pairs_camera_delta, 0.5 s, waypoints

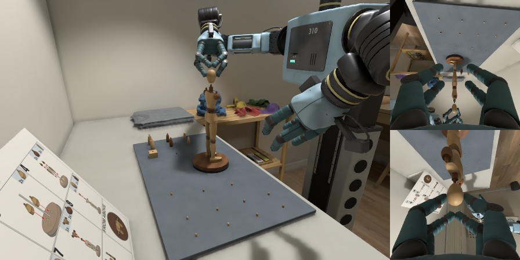R 50 -186 645, 1 91 -41, 100 -1 0, 24, tips 19 -19 131, 19 20 131, -19 7 127, -19 -7 127. L 179 12 435, -28 50 82, -91 15 -40, 41, tips 18 28 131, 19 -29 131, -19 -28 131, -19 28 131. Base. Camera 1165, -2 -94 -34

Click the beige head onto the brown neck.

R: position x=+1 y=+14 z=+5 rotation rx=+0.1 ry=-0.1 rz=+0.4 grip=-15 thumb thumb_x=+0 thumb_y=+10 thumb_z=-3 index index_x=+0 index_y=-16 index_z=-5 middle middle_x=+0 middle_y=-1 middle_z=+0 ring ring_x=+0 ring_y=+1 ring_z=+0 | L: position x=+0 y=+0 z=+0 grip=-1 thumb thumb_x=+0 thumb_y=+1 thumb_z=+0 index index_x=+0 index_y=+0 index_z=+0 middle middle_x=+0 middle_y=+1 middle_z=+0 ring ring_x=+0 ring_y=+0 ring_z=+0 | base forward=+0 left=+0 turn_left=+0.0
